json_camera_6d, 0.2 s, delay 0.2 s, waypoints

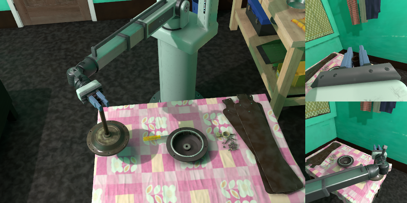R -193 14 1216, 62 55 -55, -78 49 -39, 21. Camera 1252, -5 -68 -74
{"arm": {"position": [-0.193, 0.014, 1.216], "rotation": [-0.053, -0.674, -0.737, -0.779, 0.489, -0.391], "gripper": 0.021}}

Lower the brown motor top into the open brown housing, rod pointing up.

{"arm": {"position": [-0.133, 0.007, 1.209], "rotation": [-0.051, -0.672, -0.739, -0.783, 0.486, -0.388], "gripper": 0.000}}
